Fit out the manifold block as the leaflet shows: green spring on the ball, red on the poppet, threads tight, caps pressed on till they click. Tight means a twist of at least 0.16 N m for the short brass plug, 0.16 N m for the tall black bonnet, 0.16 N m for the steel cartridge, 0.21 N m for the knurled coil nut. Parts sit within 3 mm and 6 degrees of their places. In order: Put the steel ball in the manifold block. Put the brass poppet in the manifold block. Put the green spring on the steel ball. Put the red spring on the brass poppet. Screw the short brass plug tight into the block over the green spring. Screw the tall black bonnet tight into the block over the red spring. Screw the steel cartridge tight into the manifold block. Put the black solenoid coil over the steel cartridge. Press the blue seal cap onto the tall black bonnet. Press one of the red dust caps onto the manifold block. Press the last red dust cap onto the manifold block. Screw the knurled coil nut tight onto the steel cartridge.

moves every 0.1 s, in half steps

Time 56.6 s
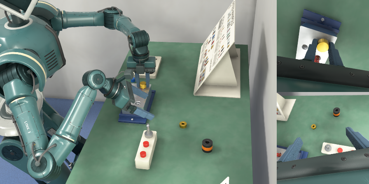C535 R497694500575565511514500401110e417700444 L490718570500600500598500479028e459671637

L500500500500608500500
L500500500500608500500
L500500500498610501500
L500500500498610501500
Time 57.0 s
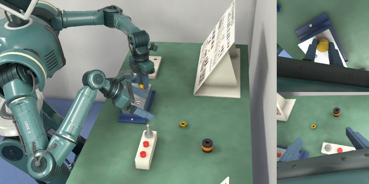C535 R497694500575565511514500401110e417700444 L490718570500600500552500415028e459669638

L500500500500610500500
L500502500500610500500
L498502501500610500500
L498502501500610500500
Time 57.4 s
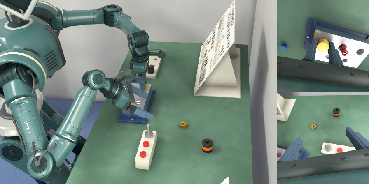C535 R497694500575565511514500401110e417699444 L490718570501600500473501404028e460668638

L498502501500610503500
L498502501500610503500
L498502501500612500500
L498502501498610501500
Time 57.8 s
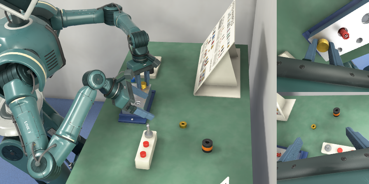C535 R497694500575565511514500401110e417700444 L490718569501600500411501454028e460667638

L498502501498610501500
L500502503500610500500
L500502503501610502500
L500502503501610502500
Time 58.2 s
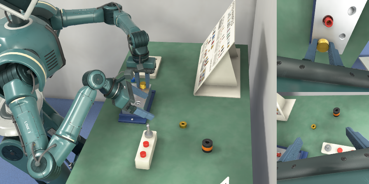C535 R497694500575565511514500401110e417700444 L490718569501600500406501533028e460666638

L500502503500610500500
L501502502500610503500
L501502502501610502500
L501502502500610500500
